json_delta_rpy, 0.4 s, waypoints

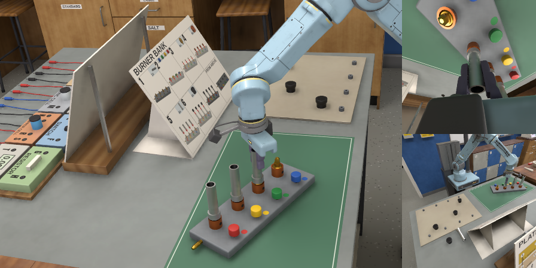R 542 257 111, 0 0 -100, -64 77 0, 20. Base. Camera 261 1320 860, 31 -80 -52, -95 -30 -11

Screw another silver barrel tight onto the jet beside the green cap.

{"arm": {"position": {"x": 2.0, "y": 2.5, "z": 0.1}, "rotation": {"roll": 0.0, "pitch": 0.0, "yaw": 0.2}, "grip": 0.43}, "base": {"forward": 0.0, "left": 0.4, "turn_left": 0.0}}
